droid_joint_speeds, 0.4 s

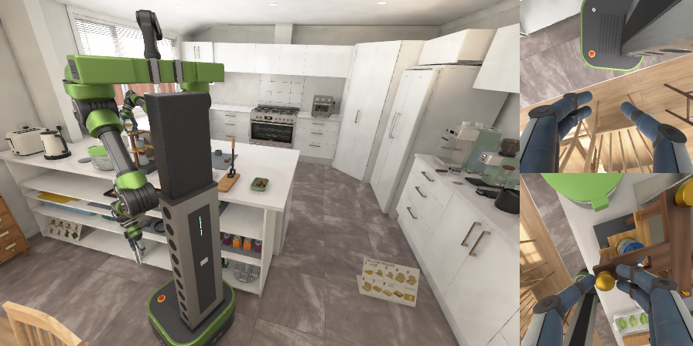R joints -1 69 35 41 -108 90, 773 -138 1230, 0 0 -100, 21 -98 0, 28, tips 0 -23 146, 12 22 147, -12 21 147. L joints -4 -51 116 3 -105 4, 37 220 840, 0 0 -100, -100 0 0, 40, tips 0 29 145, 12 -28 146, -12 -28 146. Torso joints 767. Base. Camera -902 491 1675, 55 -71 -44, -78 -62 4

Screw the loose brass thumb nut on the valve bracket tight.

[0.00, 0.03, -0.09, -0.02, 0.02, -0.07, 0.85, 0.000, 0.004, -0.003, 0.000, -0.010, 0.000, 0.000, 0.000, 0.000, 0.00, 0.00, 0.00, 0.00, 0.00, 0.00, 0.68, 0.000, 0.000, 0.000, 0.000, 0.000, 0.000, 0.000, 0.000, 0.000, 0.000, 0.000, 0.000, 0.000]
